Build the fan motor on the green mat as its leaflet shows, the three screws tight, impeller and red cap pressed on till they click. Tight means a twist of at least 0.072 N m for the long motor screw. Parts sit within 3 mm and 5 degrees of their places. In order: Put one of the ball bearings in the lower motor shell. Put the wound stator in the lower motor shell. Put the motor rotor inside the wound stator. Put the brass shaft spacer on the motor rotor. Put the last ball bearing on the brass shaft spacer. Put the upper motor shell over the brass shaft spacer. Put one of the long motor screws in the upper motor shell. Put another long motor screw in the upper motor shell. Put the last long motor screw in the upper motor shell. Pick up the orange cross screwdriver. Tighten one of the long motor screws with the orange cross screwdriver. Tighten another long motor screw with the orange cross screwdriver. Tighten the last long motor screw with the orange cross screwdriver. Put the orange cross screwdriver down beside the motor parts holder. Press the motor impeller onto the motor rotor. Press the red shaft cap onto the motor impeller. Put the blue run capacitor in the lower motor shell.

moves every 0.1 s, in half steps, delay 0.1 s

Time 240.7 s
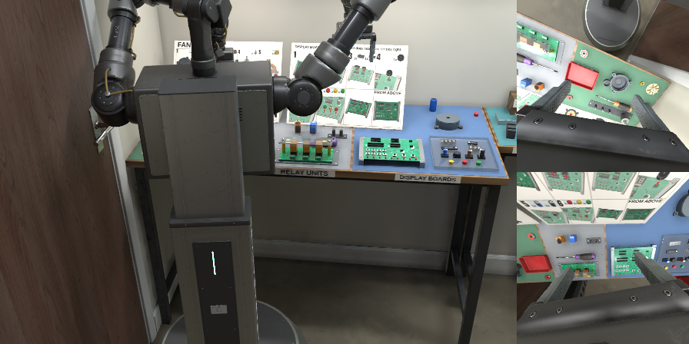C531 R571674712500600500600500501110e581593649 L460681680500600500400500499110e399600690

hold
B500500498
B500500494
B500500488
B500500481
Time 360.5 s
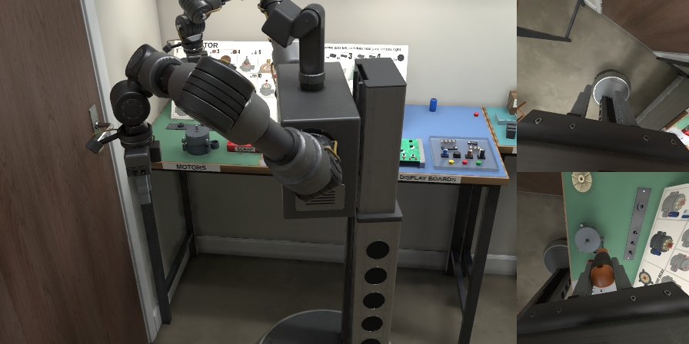C531 R440689706501600501495499600031e499605719 L432669510500600500487500599039e478594467

R498502499499608502500
R497498501497574501500
R499494502497526501500
R500494500499462502500
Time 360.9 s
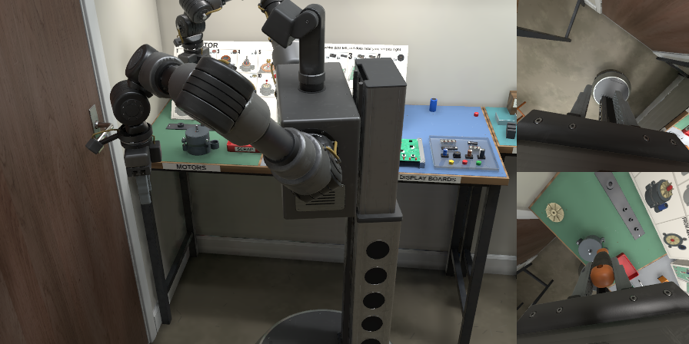C531 R440689706501600500559500581031e499605719 L432669510500600500486500599039e478594467

R499494497501414503500
R499496497502390501500
R500498500500386500500
R499500502500384500500
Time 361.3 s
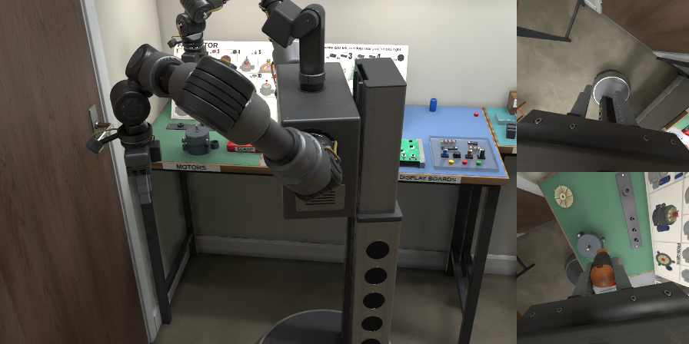C531 R440688706500600500518500598031e500603718 L433669510500600500486500599039e478594467

R501500503500384500500e499496497
R500500500502384501500
R501500498500384500500
R501498498500386500500
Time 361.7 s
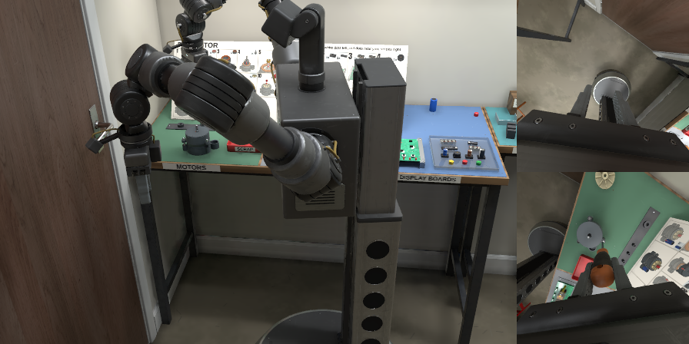C531 R440688706500600500442500581031e500602717 L432669511500600500487500599039e478594467

R501498498500384500500
R500500500500382500500
R502500501500382500500
R502500501500384500500
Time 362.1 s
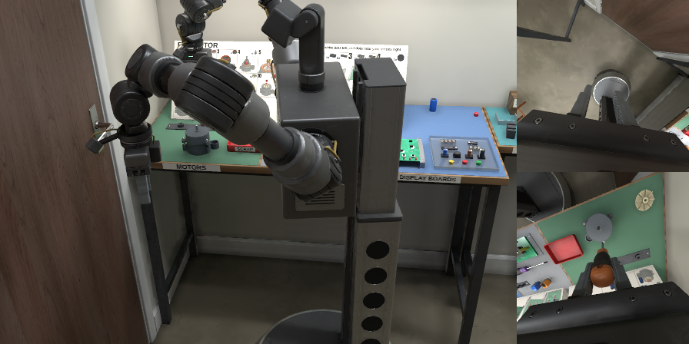C531 R440688706500600500401500516031e500599715 L432669511500600500487500599039e478594467

R502500501502384501500
R500500500502384501500
R500500500500384500500e501504503
R500498500500384500500
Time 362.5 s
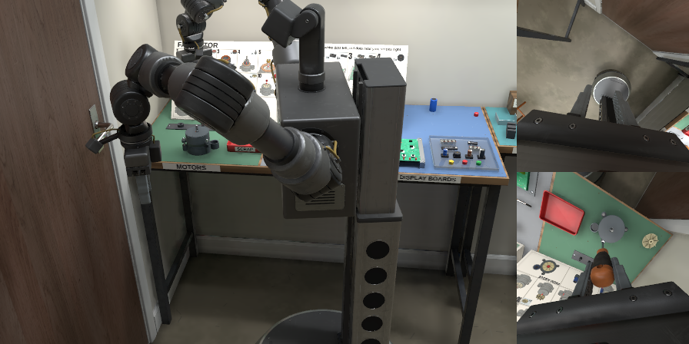C531 R440688706500600501420500440031e500597713 L432669511500600500487500599039e478594467

R500500500500382500500
R500500500500384500500
R501500498500384500500e500504504
R501498498500382500500e500512512
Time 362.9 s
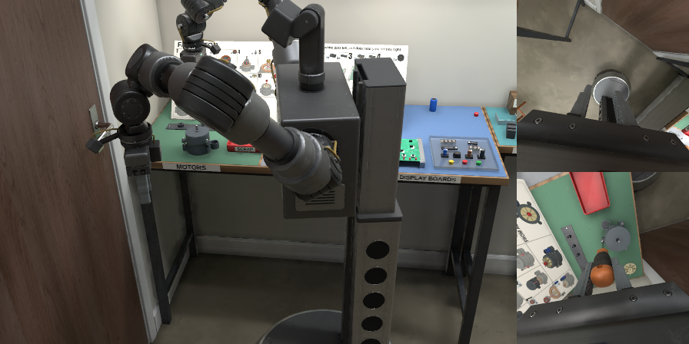C531 R440688706500600500486500401031e501597712 L432669511500600500487500599039e478594467

R500500500500382500500
R499500502500382500500
R500498500500390500500e499496494
R501498498500428500500
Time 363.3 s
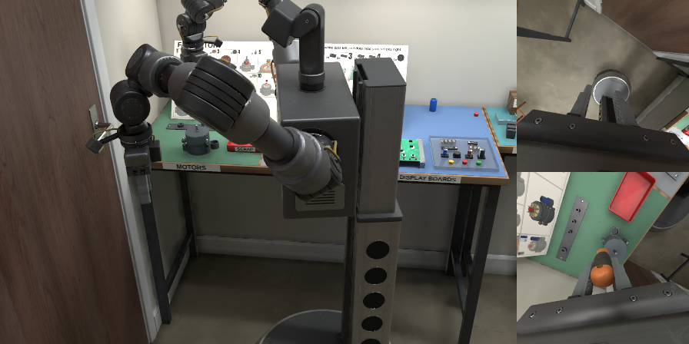C531 R440689706499600500561500421031e501597713 L432669511500600500487500599039e478594467

R501498498500470500500
R502500501500494500500
hold
hold
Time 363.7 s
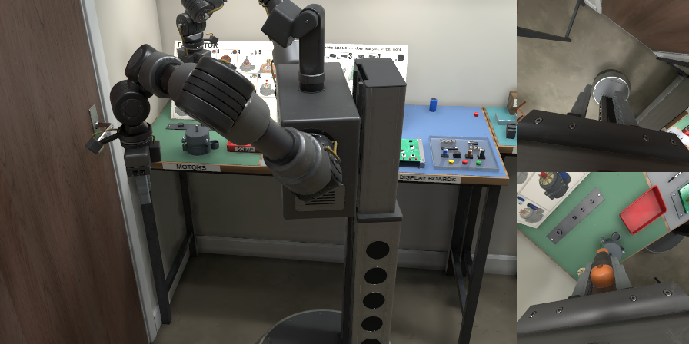C531 R440688706500600500583500445031e501597713 L432669511500600500486500599039e478594467

R500504500
R500508500500508500500
R500508500500544500500
R500506500501584498500
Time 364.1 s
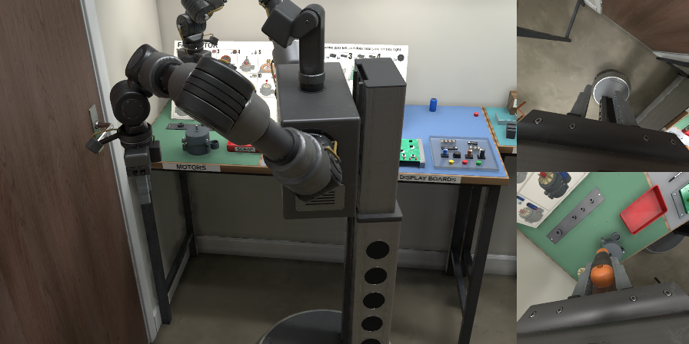C531 R440689706499600500583500444031e501598713 L432669510500600500487500599039e478594467

R500504500500610500500
R500504500500618500500
R502504501500616500500
R502504501498618499500
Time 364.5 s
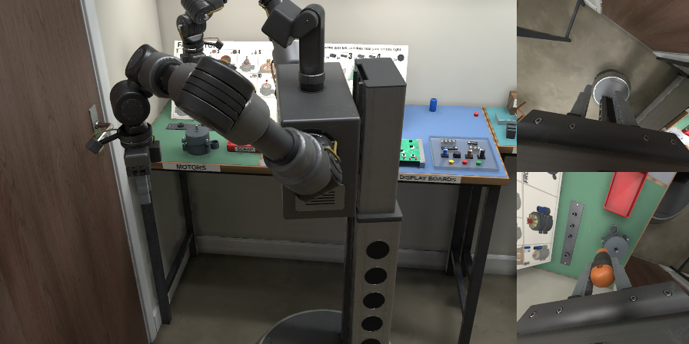C531 R440689706499600500531501405031e501599715 L432669510500600500487500599039e478594467

R502504501498618499500
R501504498498620499500
R501504498498618499500
R501504498498616499500
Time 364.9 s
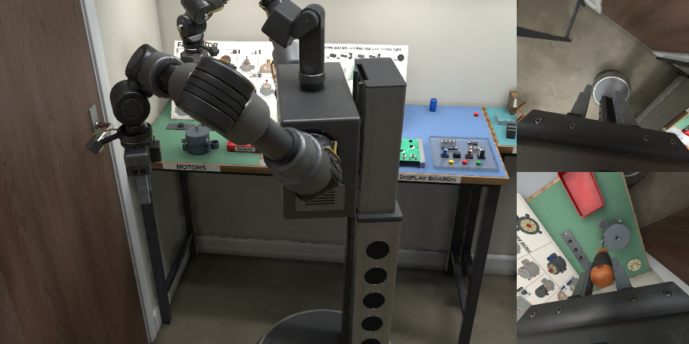C531 R440689706499600501454500411031e501602717 L432669510500600500487500599039e478594467

R501504498498618499500e494518513
R501504498498618499500
R500504500498618499500
R500504500497616501500e496504502
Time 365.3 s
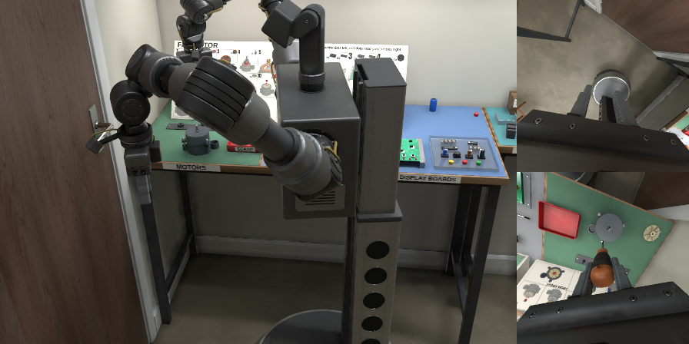C531 R440689706499600502404500472031e500604719 L432669510500600500487500599039e478594467

R500504500497618501500e499496497
R500504500497616501500
R500504500498618499500
R500504500498616499500
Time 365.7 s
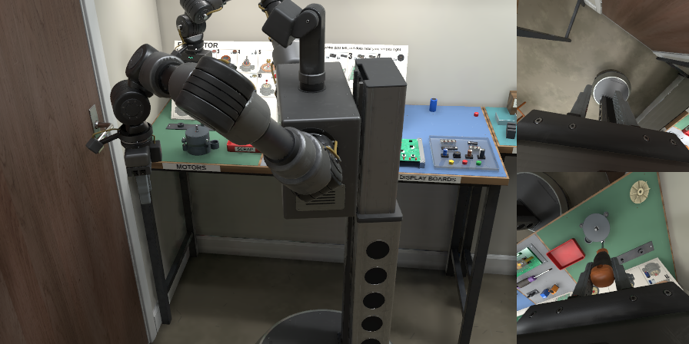C531 R440689706500600501413499549031e500604719 L433669510500600500487500599039e478594467

R500504500497618501500e501498498
R501504498497616501500
R501504498500618500500
R498502499498616499500
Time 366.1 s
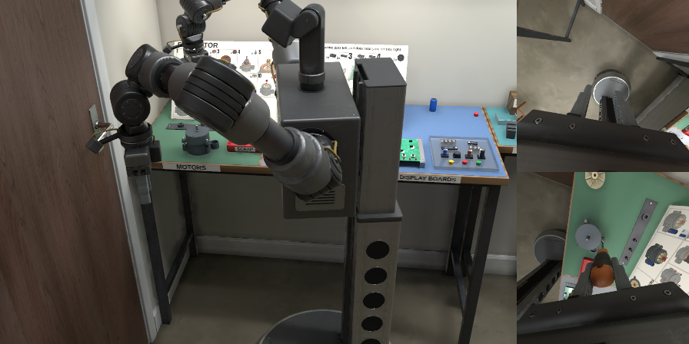C531 R440689706500600500474500597031e500604719 L433669510500600500487500599039e478594467

R497502501498620499500
R500502500497610501500
R500498500499574502500
R500494500499524502500
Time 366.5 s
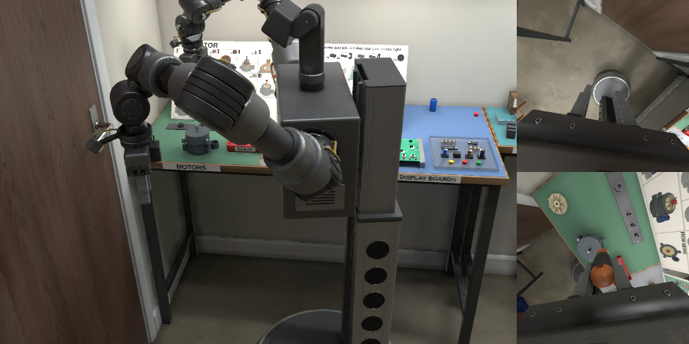C531 R440689706501600500549500587031e499606720 L432669511500600500486500599039e478594467

R498494499500462500500
R499496497500414500500
R501498498500390500500
R503498499500384500500
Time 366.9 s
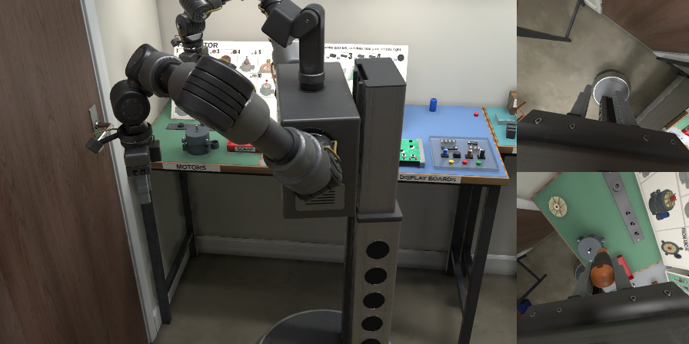C531 R440689706500600500537500593031e500605720 L432669511500600500487500599039e478594467

R500498500500384500500
R500500500500384500500
R498500499500386500500
R500500500502384501500e502496497
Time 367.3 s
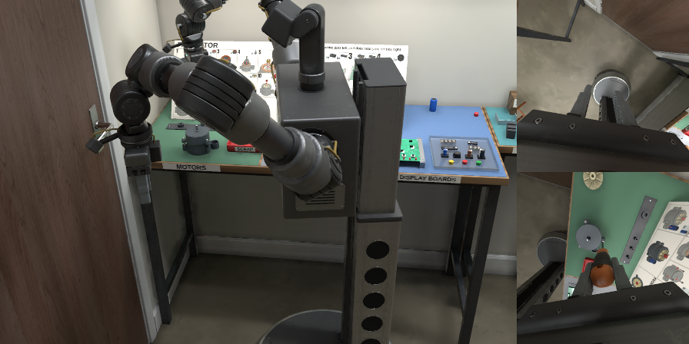C531 R440688706501600500460501591031e500603718 L432669511500600500487500599039e478594467

R500498500500384500500
R500498500500382500500
R502498501500382500500
R503500499500382500500
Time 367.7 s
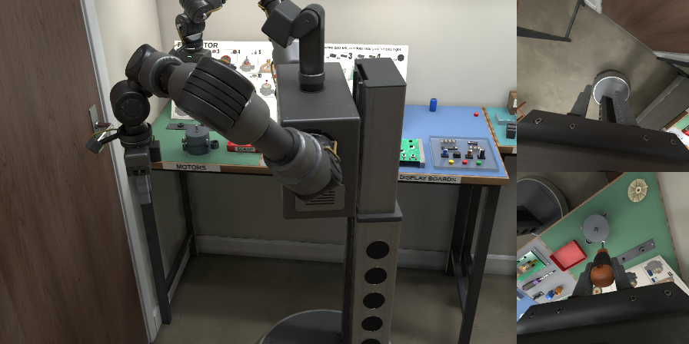C531 R440688706500600500406500535031e500601716 L432669511500600500487500599039e478594467

R501498498500384500500
R500498500500384500500
R500500500500386500500
R500500500500384500500
